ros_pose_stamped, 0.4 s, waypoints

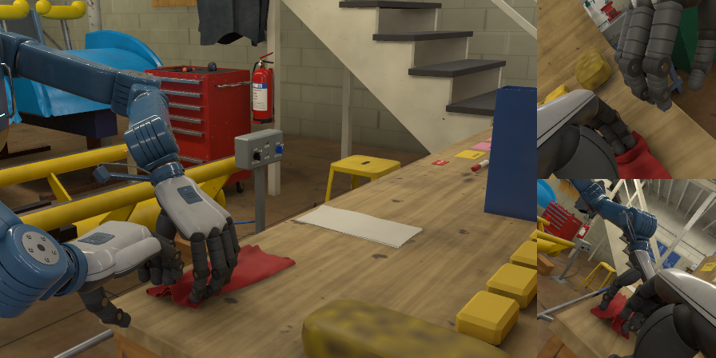R 555 -565 925, 24 44 -86, 43 75 51, 60, tips 21 26 176, 30 107 178, 6 107 178, -17 108 173, -39 110 155. L 636 -462 882, -2 -3 -100, -66 75 -1, 61, tips 21 -9 176, 30 -91 178, 5 -92 178, -18 -92 172, -39 -96 155. Camera 681 -1382 1345, 10 96 -28, 99 -11 -1
right_pose: {position: {x: 0.5549, y: -0.5653, z: 0.9251}, orientation: {x: 0.247, y: 0.933, z: 0.255, w: 0.063}}
right_gripper: {position: 0.0595}
right_thumb: {thumb_x: 0.0215, thumb_y: 0.0262, thumb_z: 0.1764}
right_index: {index_x: 0.0299, index_y: 0.1070, index_z: 0.1778}
right_middle: {middle_x: 0.0058, middle_y: 0.1069, middle_z: 0.1776}
right_ring: {ring_x: -0.0175, ring_y: 0.1075, ring_z: 0.1726}
right_little: {little_x: -0.0393, little_y: 0.1103, little_z: 0.1552}
left_pose: {position: {x: 0.6363, y: -0.4616, z: 0.8824}, orientation: {x: 0.354, y: -0.935, z: 0.013, w: 0.014}}
left_gripper: {position: 0.0608}
left_thumb: {thumb_x: 0.0212, thumb_y: -0.0095, thumb_z: 0.1765}
left_index: {index_x: 0.0301, index_y: -0.0913, index_z: 0.1779}
left_middle: {middle_x: 0.0055, middle_y: -0.0920, middle_z: 0.1778}
left_ring: {ring_x: -0.0177, ring_y: -0.0924, ring_z: 0.1725}
left_little: {little_x: -0.0394, little_y: -0.0960, little_z: 0.1553}

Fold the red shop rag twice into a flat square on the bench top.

right_pose: {position: {x: 0.5551, y: -0.5650, z: 0.9251}, orientation: {x: 0.248, y: 0.933, z: 0.255, w: 0.063}}
right_gripper: {position: 0.0592}
right_thumb: {thumb_x: 0.0215, thumb_y: 0.0260, thumb_z: 0.1764}
right_index: {index_x: 0.0302, index_y: 0.1065, index_z: 0.1780}
right_little: {little_x: -0.0393, little_y: 0.1105, little_z: 0.1552}
left_pose: {position: {x: 0.6365, y: -0.4610, z: 0.8852}, orientation: {x: 0.353, y: -0.934, z: 0.048, w: 0.002}}
left_gripper: {position: 0.0610}
left_thumb: {thumb_x: 0.0210, thumb_y: -0.0092, thumb_z: 0.1764}
left_index: {index_x: 0.0299, index_y: -0.0920, index_z: 0.1779}
left_middle: {middle_x: 0.0054, middle_y: -0.0920, middle_z: 0.1779}
left_ring: {ring_x: -0.0177, ring_y: -0.0931, ring_z: 0.1725}
left_little: {little_x: -0.0392, little_y: -0.0952, little_z: 0.1551}
